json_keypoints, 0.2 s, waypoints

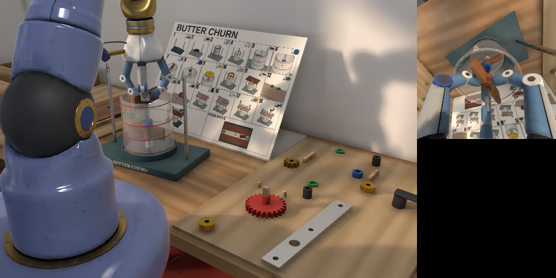R 459 261 148, 2 -2 -100, 76 65 0, 17, tips 0 -16 132, 17 9 132, -13 7 132. Base. Camera -221 -488 475, 70 59 -39, 64 -77 -1
{"arm": {"points": [456.8, 263.2, 268.3, 445.1, 249.2, 148.2, 473.2, 273.2, 148.4], "thumb": [0.0, -15.7, 132.2], "index": [16.6, 8.8, 132.2], "middle": [-13.1, 7.0, 132.1]}, "base": [0.0, 0.0, 0.000]}

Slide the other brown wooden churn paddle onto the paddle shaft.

{"arm": {"points": [456.1, 262.5, 267.0, 450.0, 253.5, 147.0, 466.9, 267.9, 147.1], "thumb": [0.0, -12.2, 130.0], "index": [8.7, 5.3, 127.9], "middle": [-6.0, 4.2, 127.6]}, "base": [0.0, -0.1, 0.000]}
